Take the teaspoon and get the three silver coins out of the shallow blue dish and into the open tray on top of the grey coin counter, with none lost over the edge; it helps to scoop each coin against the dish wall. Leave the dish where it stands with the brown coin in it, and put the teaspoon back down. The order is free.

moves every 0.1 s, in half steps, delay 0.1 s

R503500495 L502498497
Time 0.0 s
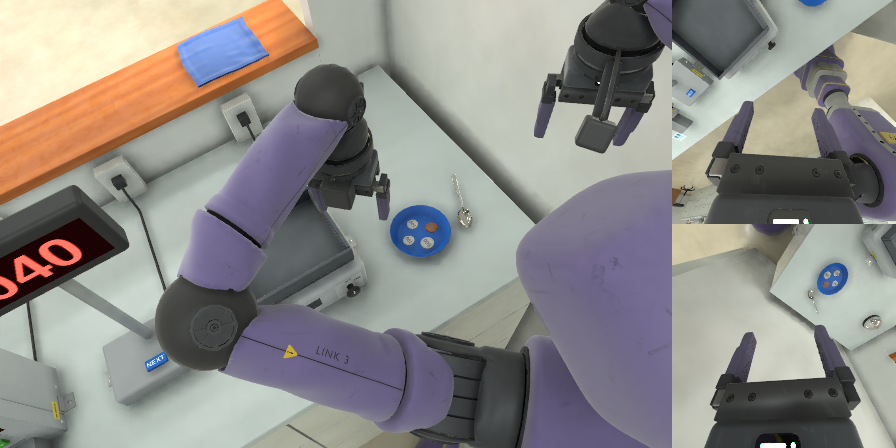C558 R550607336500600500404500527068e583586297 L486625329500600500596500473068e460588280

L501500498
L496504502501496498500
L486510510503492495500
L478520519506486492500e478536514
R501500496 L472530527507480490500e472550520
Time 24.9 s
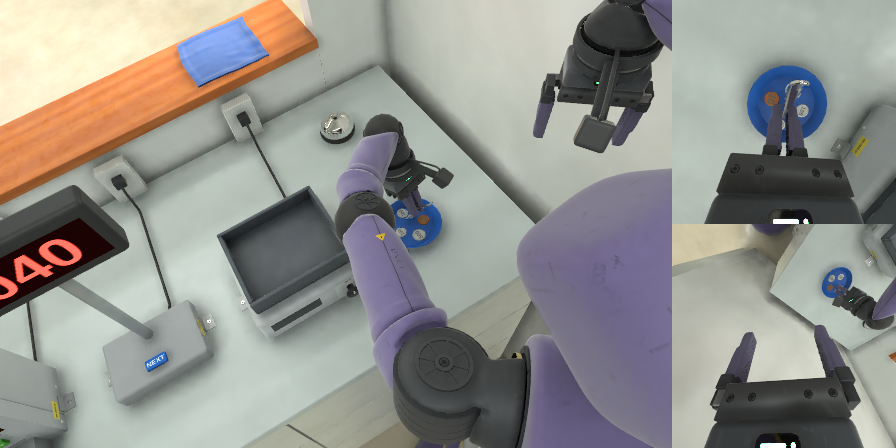C558 R550607336500600500404500527068e582586297 L510694370528592472428500430005e489635329

L498500489
hold
hold
hold
L501494491
L504490486
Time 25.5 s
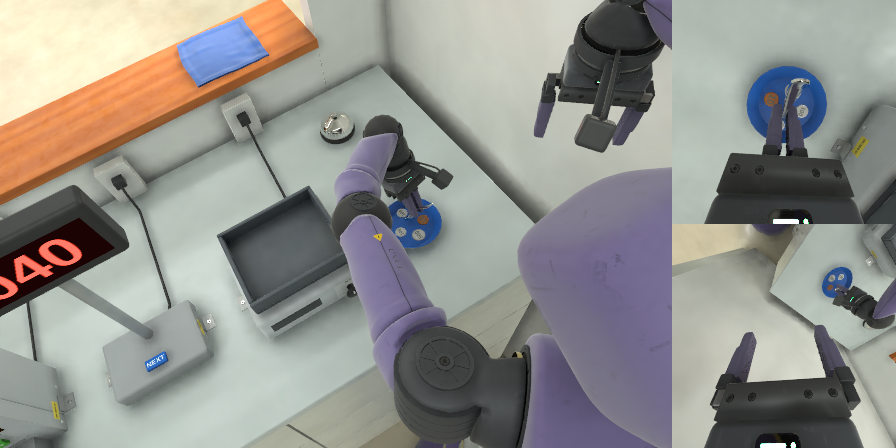C558 R550607336500600500404500527068e582585297 L509695370528592472428501430005e488635329

L512492472
L518494455e463486487
L529496440
L535498437
L530498452
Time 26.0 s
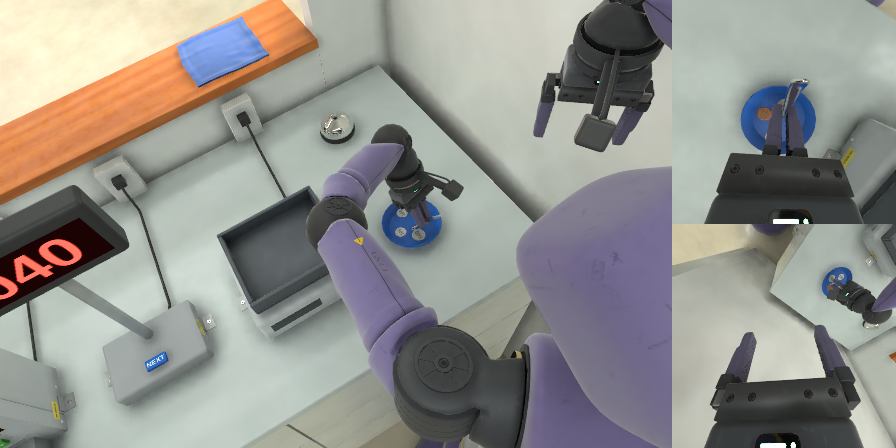C558 R550607336500600500404500527068e583585297 L514694362527592473428501430005e478632325

L518498469
L514498476
L516498477
L515498478
L512498479
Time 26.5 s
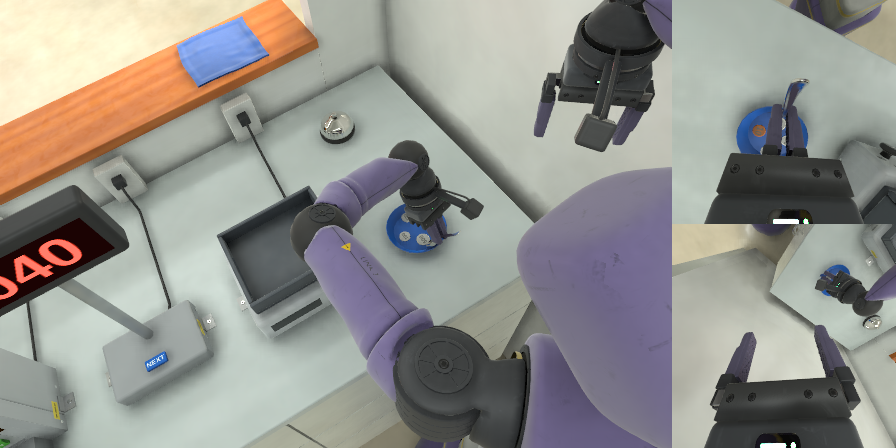C558 R550607336500600500404500527068e583586297 L519694353527592472428500430005e475631323

L508498484
L506498492
L501490498
L498482503
L498486503
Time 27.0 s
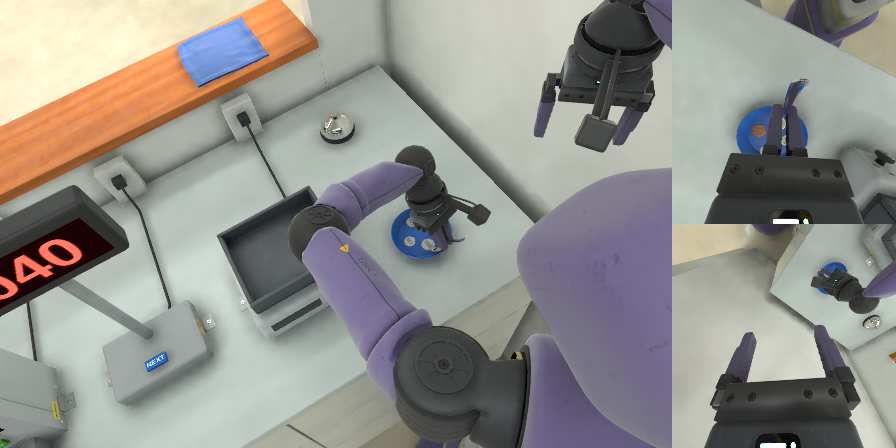C558 R550607336500600500404500527068e583585297 L521693351527592472428500430005e474631323

hold
hold
hold
L513492502519498518500
L525486505536498536500
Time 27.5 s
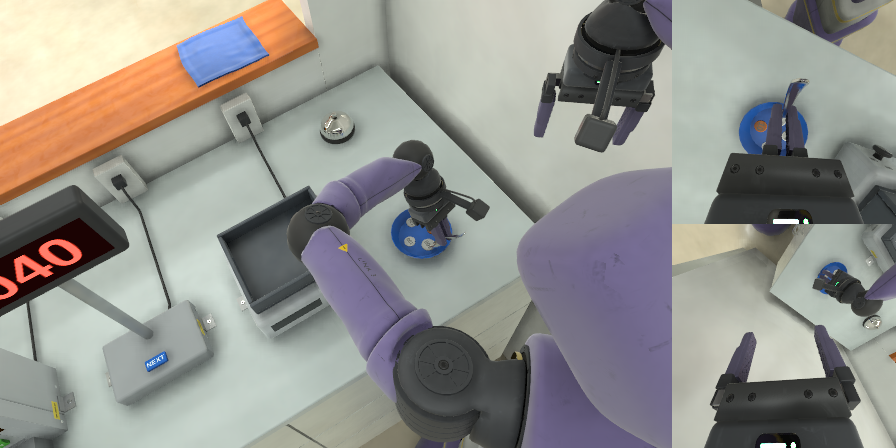C558 R550607336500600500404500527068e583585297 L521691352525593474429500430005e474631323

L540494508541498540500e544474527
L549508514541498540500
L551518517541498540500
L548524518541498540500
L543530519543498541500
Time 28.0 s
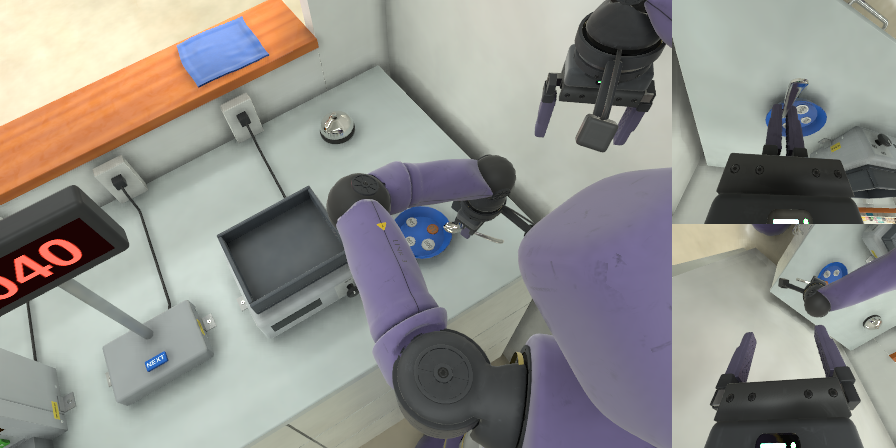C558 R550607336500600500404500527068e583585297 L533693357487598512430500429005e488626330

L535536519541498540500
L529544517538498537500
L524550514532498531500
L514534504519500518500
L504514498507500507521
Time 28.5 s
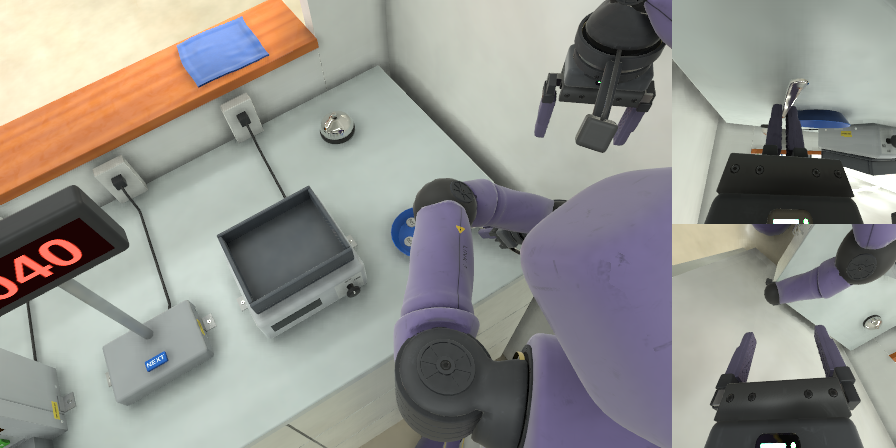C558 R550607336500600500404500527068e582585297 L541705362456579542431500427005e515635332

L498504496
hold
hold
L501500496
hold
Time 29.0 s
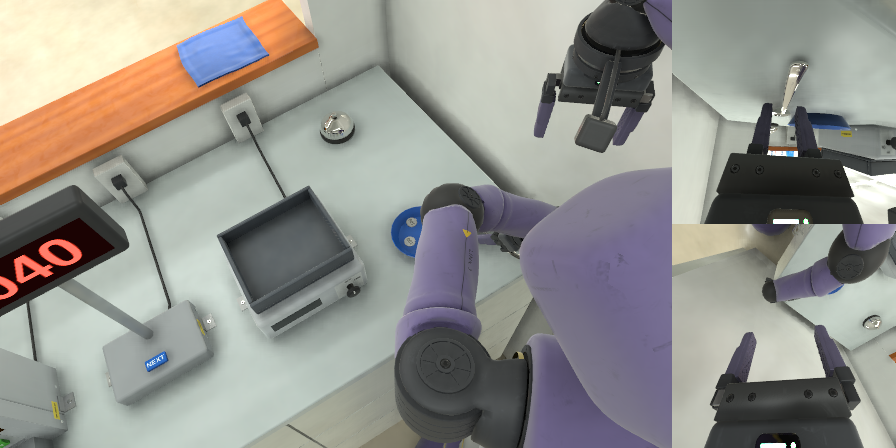C558 R550607336500600500404500527068e582585297 L541706362454578543431500427026e518637331

hold
hold
L499498497501502498504
L502494501512504493500
L503492502524508490500
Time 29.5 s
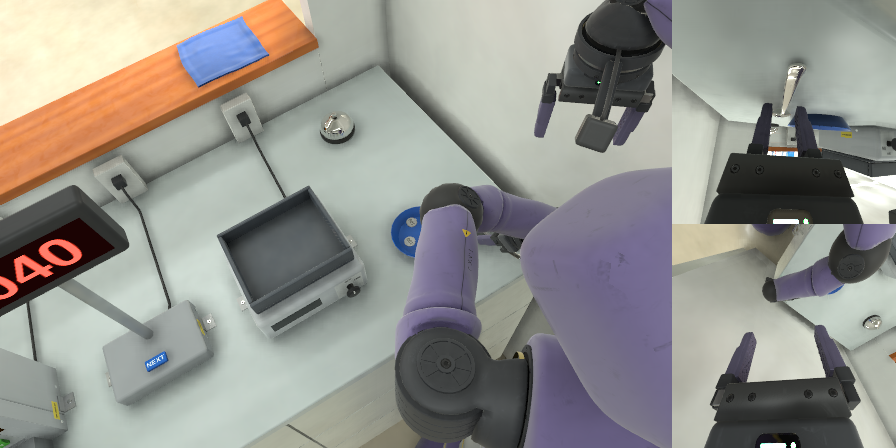C558 R550607336500600500404500527068e582585297 L541706362456578545431502428030e517637331

L504492501529510488500
L504492501529512488500
L506494502527510489500e488512499
L506496502524508490500
hold
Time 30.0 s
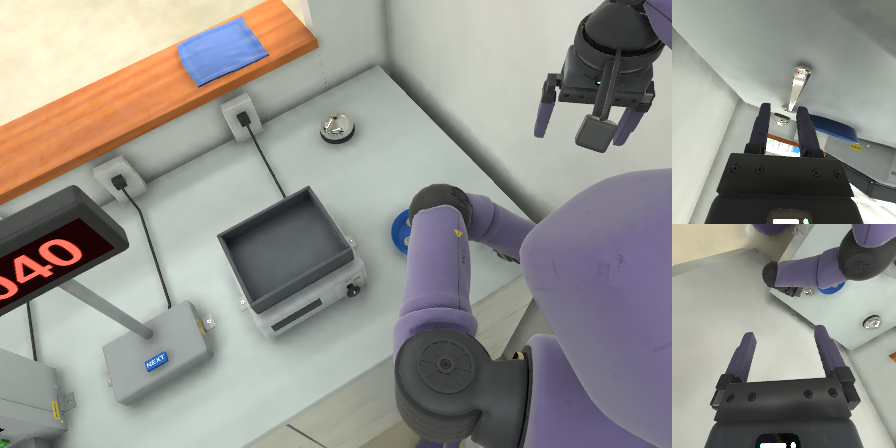C558 R550607336500600500404500527068e582586297 L543704363469567567426527439030e514637332

L501500498504502498500
hold
L501500498
L501498498500500500470
hold
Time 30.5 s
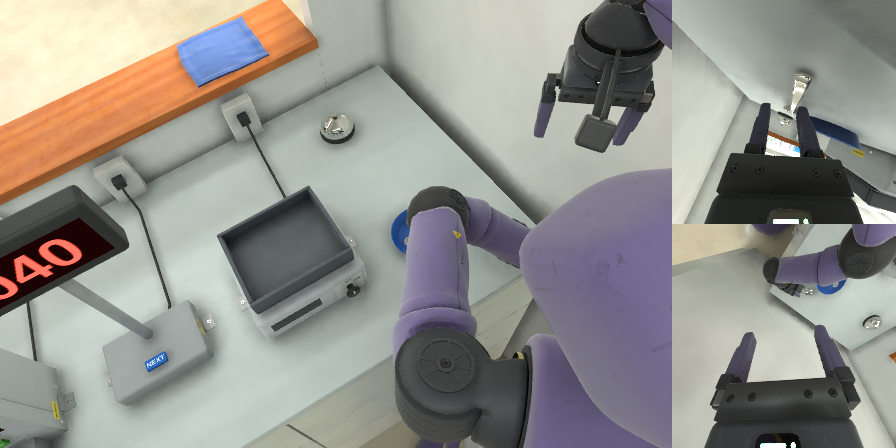C558 R550607336500600500404500527068e582586297 L543705364472565571425531441030e513638331

hold
hold
hold
hold
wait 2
L496472502492484490500
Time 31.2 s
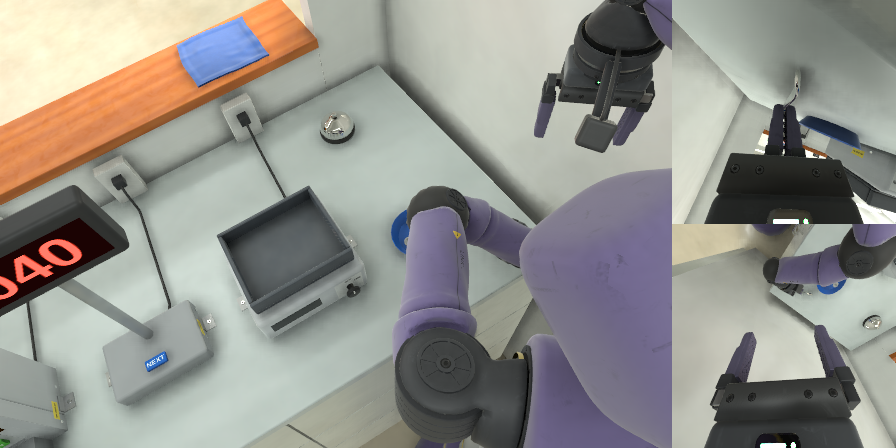C558 R550607336500600500404500527068e582586297 L543705364472565571425531441002e513638332

L490446508486468478500
L479450510481460471500
L466464511481456468500
L461472512479454467500
L461478512479454467500
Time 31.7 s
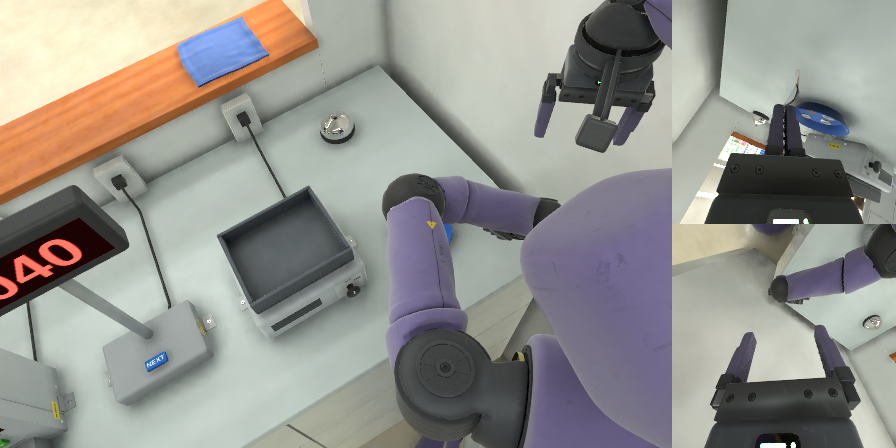C558 R550607336500600500404500527068e582586297 L538695366469580552453535419002e503632333

L458484513479456467500
L454492510480456469500
L450496510480456469500
L447500510479456467500
L451508513479454467500
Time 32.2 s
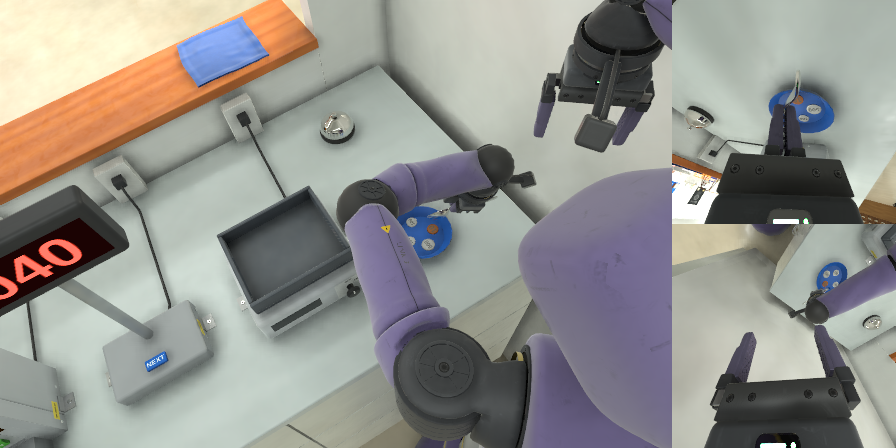C558 R550607336500600500404500527068e582586297 L525692370482596523503523403002e489630330

L458512513481458471500
L473512508486470478500
L488510504492482487500
L496504499497490493500
hold
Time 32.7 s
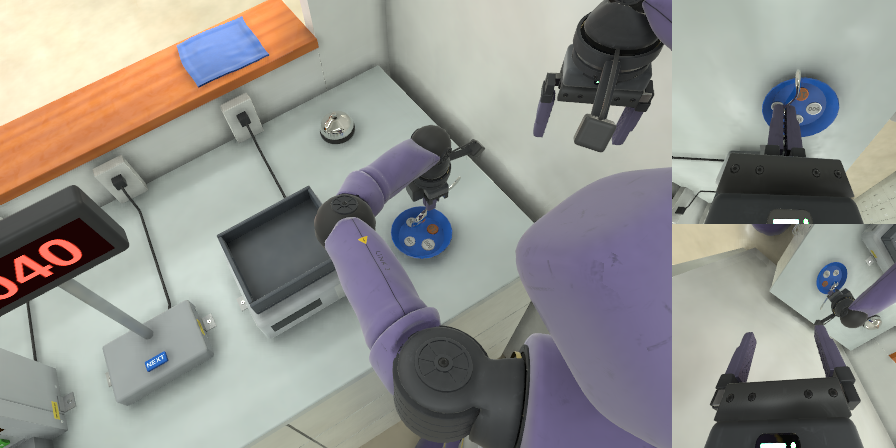C558 R550607336500600500404500527068e582586297 L515695374502600504539503408002e482633327

hold
hold
L505504496501504498500
L508508496502508497500
L505508496
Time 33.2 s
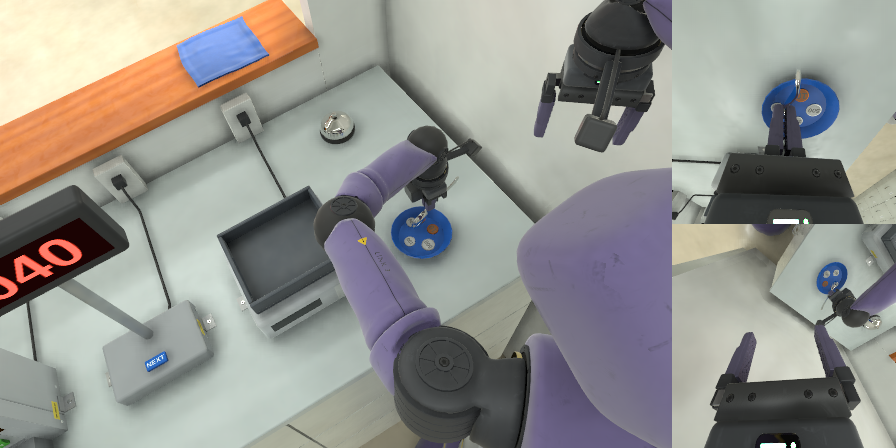C558 R550607336500600500404500527068e582586297 L515696374504600504539502408002e482634327

L501506496
L501506496
L501504496
L499502497
L497500501
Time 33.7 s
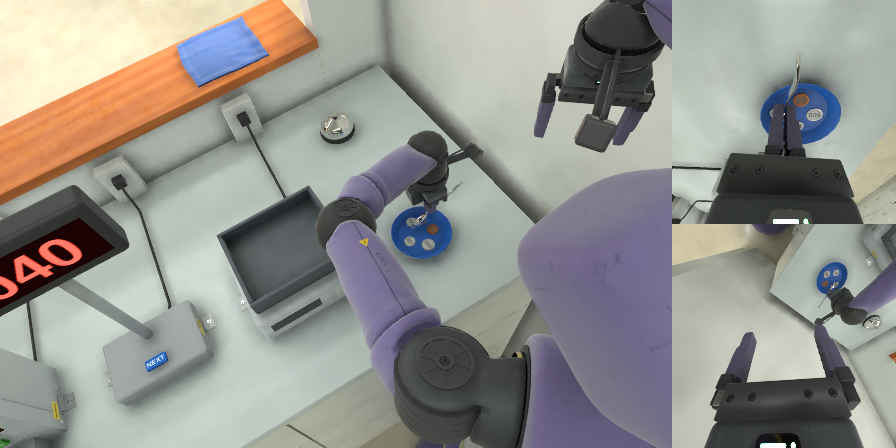C558 R550607336500600500404500527068e582586297 L516698374505600505537503407002e482635327

L500498500
hold
hold
hold
L502492497506502484500e484496492
L502486497512502472500e467496485
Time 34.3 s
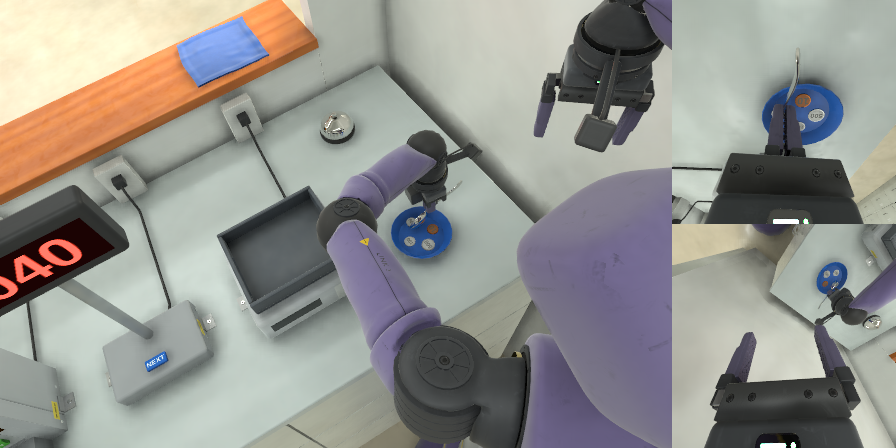C558 R550607336500600500404500527068e582586297 L516698374505600505537503407002e483635327

L498490496509500480500
L496496495503500492500
L504498501
L511498502
L504498498
